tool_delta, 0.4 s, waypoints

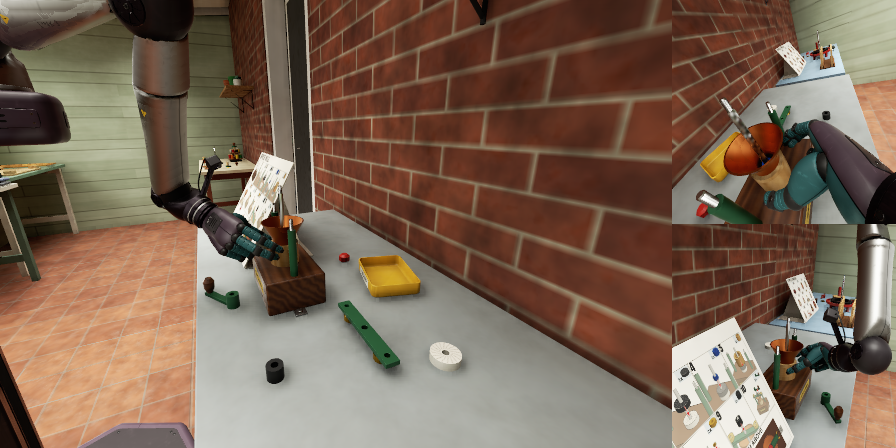R -143 234 593, 75 58 32, 40 0 -92, 75, tips 15 2 124, 24 92 126, 7 92 125, -10 40 66, -22 39 59. Base. Camera 348, 0 31 95, 100 2 0

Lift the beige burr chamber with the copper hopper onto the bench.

R507499526500500500477t500513500i500489500m500488500l500500500 B500500500
